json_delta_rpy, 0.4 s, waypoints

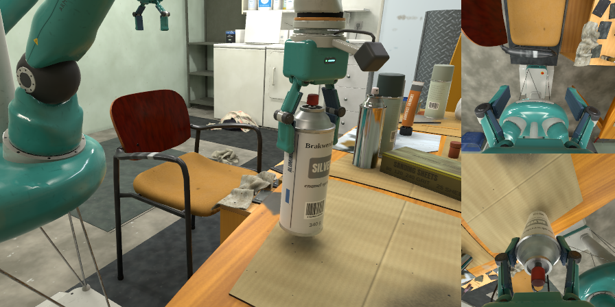R 129 -697 941, 0 1 -100, -88 47 0, 65. L 527 -9 1078, 0 0 -100, 0 -100 0, 96. Camera -330 -864 1087, 79 51 -33, 55 -84 1

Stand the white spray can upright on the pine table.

{"right": {"position": {"x": -9.5, "y": -24.8, "z": -12.3}, "rotation": {"roll": -0.5, "pitch": 0.0, "yaw": -1.8}, "grip": 0.58}, "left": {"position": {"x": 0.1, "y": 0.6, "z": 0.0}}}
